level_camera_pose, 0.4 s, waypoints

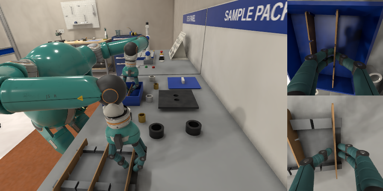R -57 368 313, 10 99 -1, 99 -10 -10, 14, tips 0 -16 145, 12 15 147, -12 15 146. L -98 356 817, -12 99 1, 99 12 -8, 0, tips 0 7 144, 12 -7 146, -12 -7 146. Base. Camera 1247, -2 43 90, 100 5 0
R486592328510599499599490490014t500500500i500500500m500500500 L475589454488599501599512492000t500500500i500500500m500500500 B500500500

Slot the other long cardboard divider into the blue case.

L475592454493600501599507492000t500478487i500518491m500518491
